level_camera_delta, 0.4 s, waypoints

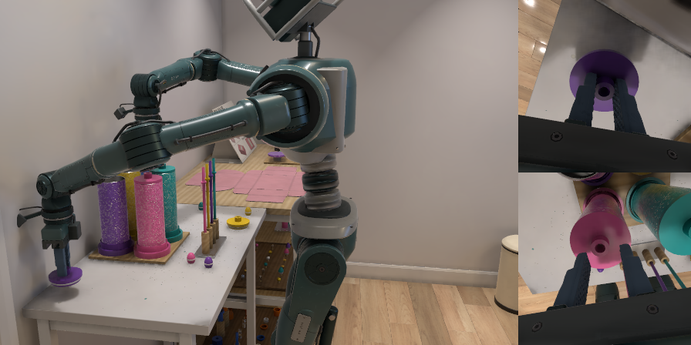R -298 319 1317, -1 100 -1, 14 1 99, 34. L -464 522 1093, 0 100 0, -8 0 100, 20. Base. Camera 587, 0 25 97, 100 0 0

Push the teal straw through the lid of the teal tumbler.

R571465547501447500490 L523364541500515499490 B500500500
